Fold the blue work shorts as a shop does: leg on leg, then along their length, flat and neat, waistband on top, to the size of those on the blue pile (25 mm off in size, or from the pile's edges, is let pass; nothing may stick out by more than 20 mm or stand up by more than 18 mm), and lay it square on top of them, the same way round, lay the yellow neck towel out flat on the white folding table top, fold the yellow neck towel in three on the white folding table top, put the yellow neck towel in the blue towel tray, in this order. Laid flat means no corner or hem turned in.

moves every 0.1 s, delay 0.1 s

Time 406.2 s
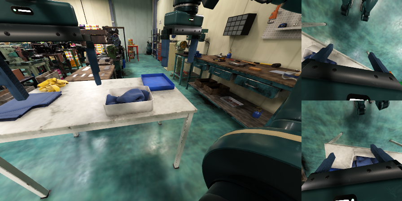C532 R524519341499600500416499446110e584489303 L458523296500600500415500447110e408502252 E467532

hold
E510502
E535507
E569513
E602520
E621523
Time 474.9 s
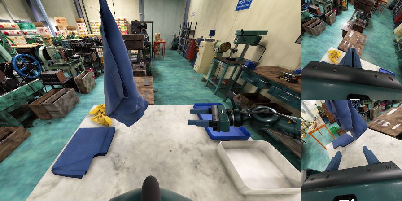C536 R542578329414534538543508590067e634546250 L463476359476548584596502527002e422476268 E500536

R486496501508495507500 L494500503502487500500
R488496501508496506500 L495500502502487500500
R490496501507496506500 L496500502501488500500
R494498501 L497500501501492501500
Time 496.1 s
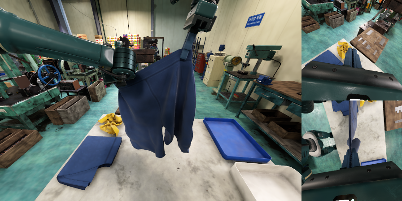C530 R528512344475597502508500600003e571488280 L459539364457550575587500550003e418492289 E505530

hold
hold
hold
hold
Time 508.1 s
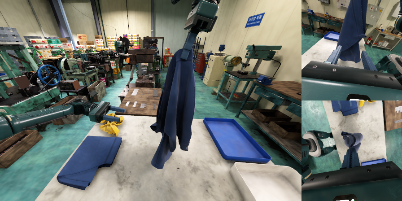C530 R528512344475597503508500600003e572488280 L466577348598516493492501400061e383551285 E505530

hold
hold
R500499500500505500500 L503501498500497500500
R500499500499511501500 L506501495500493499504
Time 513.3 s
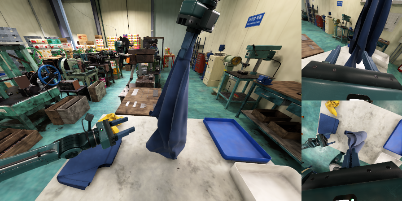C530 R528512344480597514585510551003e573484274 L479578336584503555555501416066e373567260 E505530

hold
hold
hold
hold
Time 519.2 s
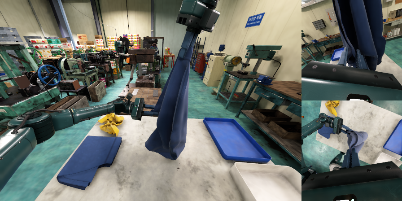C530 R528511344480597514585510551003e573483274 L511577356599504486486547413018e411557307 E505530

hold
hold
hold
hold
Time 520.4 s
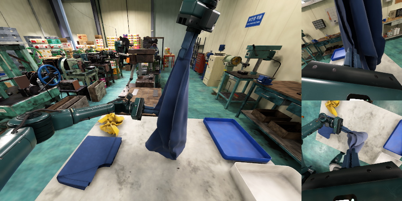C530 R528511344480597514585510552003e574483273 L511577356599505486485547413003e410556307 E505530

R506500489505496498500 L483481507506497513500
R507500490505496498500e519500490 L482480510506497513500
R508500489504496498500 L480479511506497513500
R508501488504496499500 L480478511506498513500
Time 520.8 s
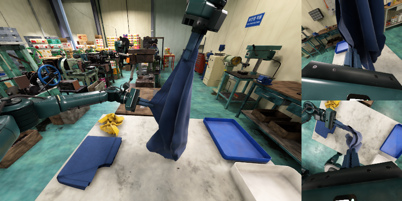C530 R532512340481596521582503557003e581482269 L504569360596526492480552417003e405542305 E505530

R508502488504496499500 L481477510506498513500
R508501488505496498500e517502489 L482476509507498513500
R508501488505496498500 L483475509507497513500
R507502488505496498500e518504491 L485475508506497512500
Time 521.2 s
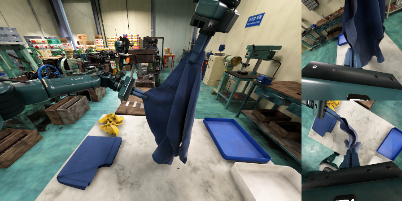C530 R535513335482595526578498562003e588482264 L495559364590543499472555421003e404530303 E505530

R507503489504496498500 L488475507506498512500
R507503489504496498500 L490475506506498513500e508469493
R508502489504496498500 L492475505506497513500
R507502488505496498500e516506490 L493473504507497513500
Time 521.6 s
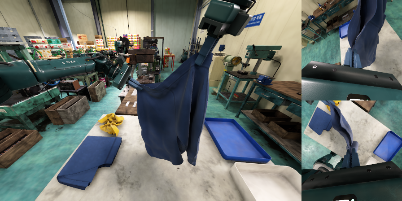C530 R538514330483594531575492566003e595484260 L490549367581559506465556425003e406519300 E505530

R507503488505496499500 L493472504507497513500
R507504488504496499500e518511494 L494471504506498513500
R508504488504496498500 L495471503506498513500
R507504488504496498500e516510494 L495470503506497513500
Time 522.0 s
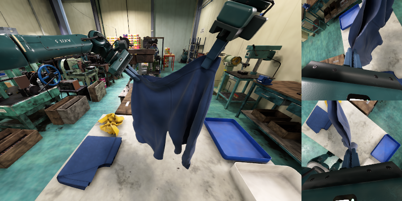C530 R541515326483592536571486569003e602487256 L487538369568572515458556428003e411507297 E505530

R506504489505496498500 L495471502507497512500
R506504489505496498500e514510495 L495473502507497512500
R505504490504496498500 L495477503506498513500
R505504492504496498500e512511497 L495478504506498513500
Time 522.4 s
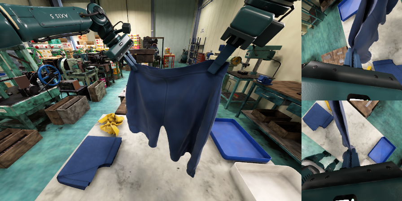C530 R544517321483589542566479572003e609491254 L485526370554581525451554432003e417498294 E505530

R505503493504496498500 L495481503506497512500
R504502495 L496488502504498508500
hold
R501499499500500500500 L496500503501499501500
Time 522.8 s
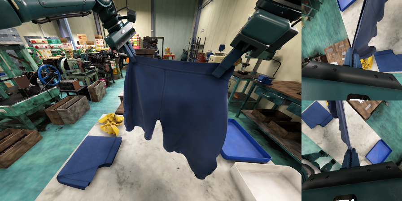C530 R545519319483588545562474574003e612494252 L484518371540586531444550434003e424493292 E505530

R501499499 L496501503
hold
hold
E497502
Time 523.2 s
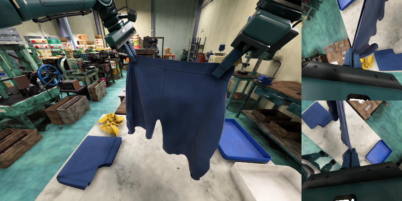C530 R545519318483587546562474574003e613494252 L484518371540586532444550434003e425492292 E505530

E487510
E478517
E478517
hold
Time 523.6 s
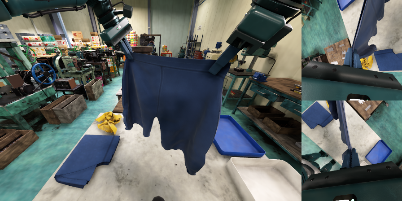C531 R543518320481587545560474576003e612494255 L480518370539586533446550433003e423492290 E504531

hold
hold
hold
hold
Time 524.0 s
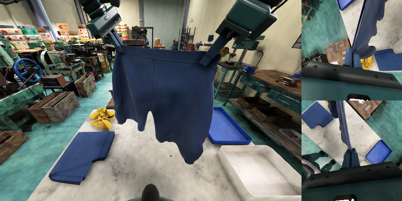C534 R537517322479587544555474579003e610493262 L471517369537586535450550429003e419491285 E500534

hold
hold
hold
hold
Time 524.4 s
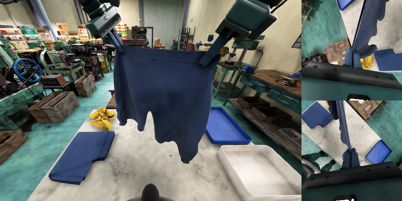C534 R537517322479587544555474579003e610493262 L471517369537586535450550429003e419491285 E500534

hold
hold
hold
hold
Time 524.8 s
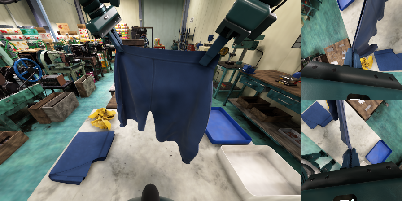C534 R537517322479587544555474579003e610493262 L471517369537586535450550429003e419491285 E500534

hold
hold
hold
hold
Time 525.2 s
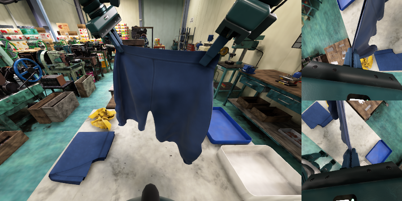C534 R537517322479587544555474579003e610493262 L471517369537586535450550429003e419491285 E500534

hold
hold
hold
hold
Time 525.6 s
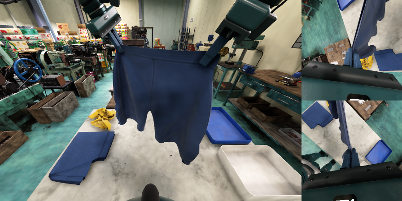C534 R537517322479587544555474579003e610493262 L471517369537586535450550429003e419491285 E500534

hold
hold
hold
hold
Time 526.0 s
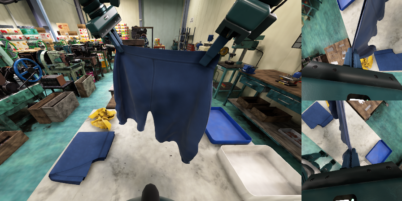C534 R537517322479587544555474579003e610493262 L471517369537586535450550429003e419491285 E500534

hold
hold
hold
hold
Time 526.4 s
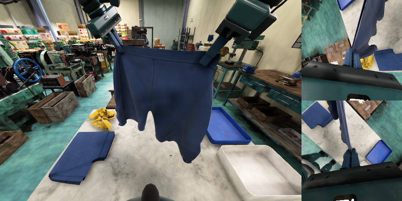C534 R537517322479587544555474579003e610493262 L471517369537586535450550429003e419491285 E500534

hold
hold
hold
hold
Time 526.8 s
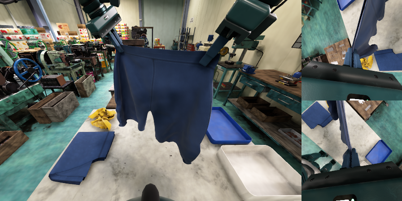C534 R537517322479587544555474579003e610493262 L471517369537586535450550429003e419491285 E500534

B500499498
B500498496
B501497493
B501496491
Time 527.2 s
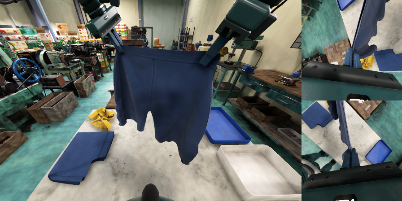C534 R537517322479587544555474579003e610493262 L471517369537586535450550429003e419491285 E500534

B502495489
B502494487
B502494485
B502493484
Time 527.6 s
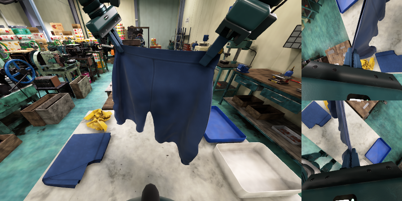C534 R537517322479587544555474579003e611493262 L471517369537586535450550429003e420491286 E500534

B503493483
B503492482
B503492482
B503492483
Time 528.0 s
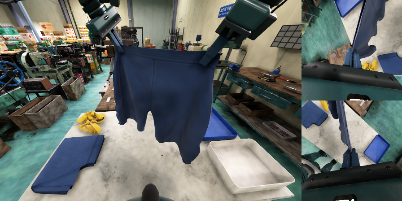C534 R537517322479587544555474579003e611493262 L471517369537586535450550429003e420491286 E500534

B502493484
B502494485
B502494486
B502495487
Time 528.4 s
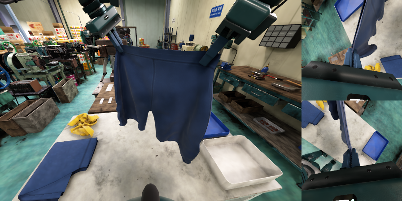C534 R537517322479587544555474579003e610493262 L471517369537586535450550429003e419491285 E500534

B502496489
B501497492
B501498495
hold
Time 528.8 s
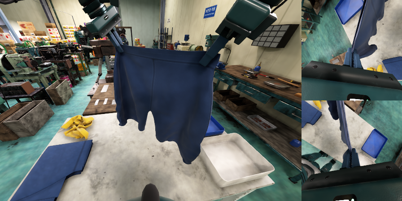C534 R537517322478587544555474579003e610493262 L471517369537586535450550429003e419491285 E500534

hold
hold
hold
hold
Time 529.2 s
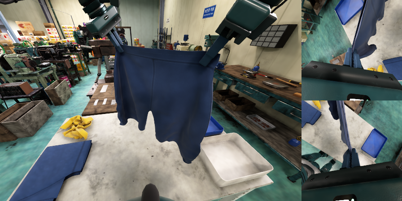C534 R537517322479587544555474579003e610493262 L471517369537586535450550429003e419491285 E500534

R500500500500500500500 L500500500500500500500
R500500500 L500500500
hold
hold
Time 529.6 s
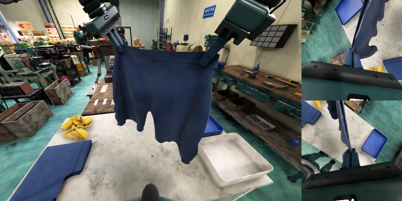C534 R537517323478587544555474579003e610493263 L471517369537586535450550429003e419491285 E500534

hold
hold
hold
hold
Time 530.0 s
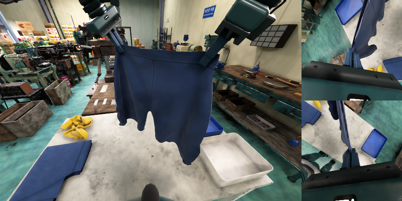C534 R537517323478587544555474580003e610493263 L471517369537586535450550429003e419491285 E500534

hold
hold
R500500500 L500500500
hold
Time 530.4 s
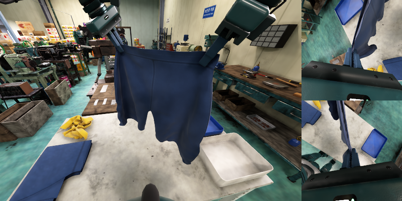C534 R537517323478587544555474579003e610493263 L471517369537586535450550429003e419491285 E500534

hold
hold
hold
hold
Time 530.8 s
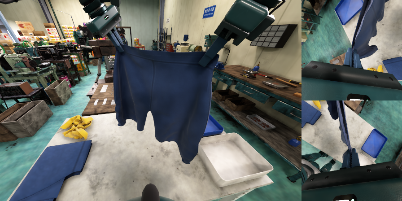C534 R536518323478587544555474579003e610493263 L471517369537586535450550429003e419491285 E500534

hold
hold
hold
hold
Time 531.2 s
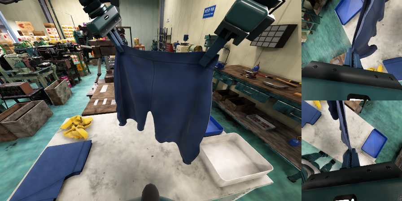C534 R537518323478587544555474579003e610493263 L471517369537586535450550429003e419491285 E500534

hold
hold
hold
hold
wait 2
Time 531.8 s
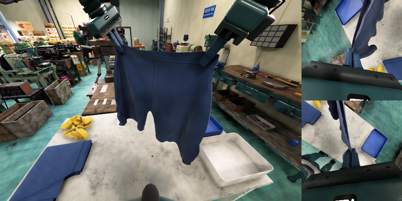C534 R537518323478587544555474579003e610493263 L471517369537586535450550429003e419491285 E500534

hold
hold
hold
hold
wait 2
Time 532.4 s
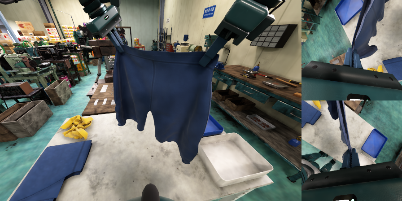C534 R536518323479587544555474579003e610493263 L471517369537586535450550429003e419491285 E500534

hold
hold
hold
hold
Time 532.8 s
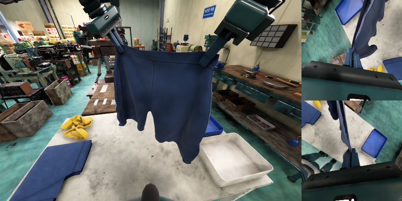C534 R536518323479587544555474579003e610493263 L471517369537586535450550429003e419491285 E500534

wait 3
B500497500
B500490501
B499481503
B499474503
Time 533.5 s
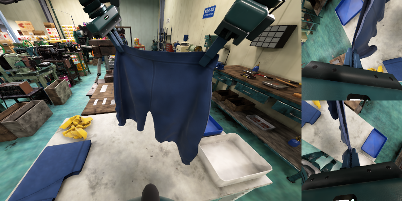C534 R537517323479587544555473579003e610493262 L471517369537586535450550429003e419491285 E500534

B498470503
B498471503
B499475504
B500482503
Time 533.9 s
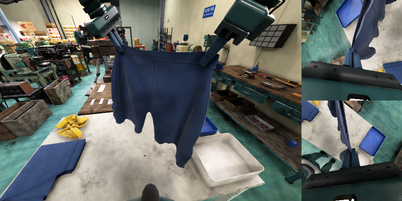C534 R536518323478587544555474579003e610493263 L471517369537586535450550429003e419491285 E500534

B500491501
hold
hold
hold
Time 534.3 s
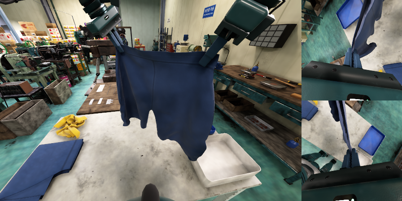C534 R536518323478587544555474580003e610493263 L471517369537586535450550429003e419491285 E500534

hold
hold
R500500500
hold
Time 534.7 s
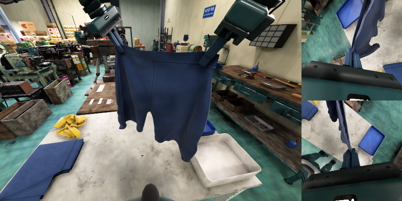C534 R536518323478587544555474579003e610493263 L471517369537586535450550429003e419491285 E500534

R501500499 L501501501501500500500
R505503498501501501500 L509503506504501501500
R510506496501503502500 L518506511508502502500
R514508496501504502500e514513496 L523509515510503503500
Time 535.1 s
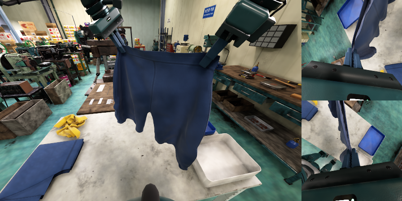C534 R538519322478587545556474579003e611493262 L474518370537585537449552431003e420491286 E500534

R515509496502504501500 L524510517511503502500
R516510495502504501500e515517496 L525511519511502502500
R516510494501504501500 L526511520511502502500
R516511494501504502500 L527512520511502503500
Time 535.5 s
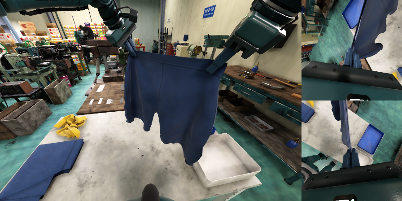C534 R543522321479585548561473575003e617499261 L485522377537580547445559442003e424492288 E500534

R514511494501503502500 L526512520511502503500
R511510493501503502500 L525513520511501502500
R508510492501504501500 L525512520512501502500
R505510491500505502500 L527511519511502501500e522505507
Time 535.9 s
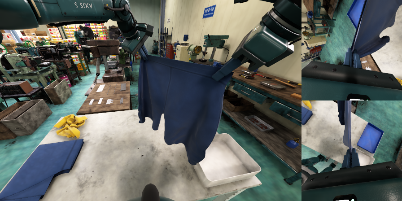C534 R548527320478583551565474572003e621505258 L498528384537574556441565453003e432494292 E500534

R503510491500506503500 L530509518510503501500
R501510491500506503500 L534509518510503500500
R500510491500506503500 L536510518510504500500
R499510491499506503500 L537510518510504500500
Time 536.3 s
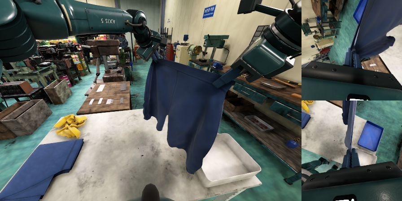C534 R548531317479582553571476566003e624507256 L512532389541567562438570465003e441497296 E500534

R498511491500506503500e504507501 L537510517510504499500
R498512492500506503500 L533510516510504499500
R497513493500506504500 L528511515510504499500
R495513493500506504500 L519511514510504499500
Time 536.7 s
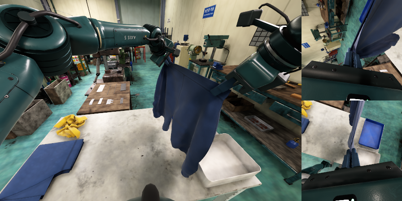C534 R547537315481581555578479559003e625510256 L528537394547560565436574478003e452505300 E500534

R494514493499505503500 L509512512509503499500
R490516493499503502500 L498514510506502500500
R486519492499502501500 L489517508
R481522492 L482520507503499500500
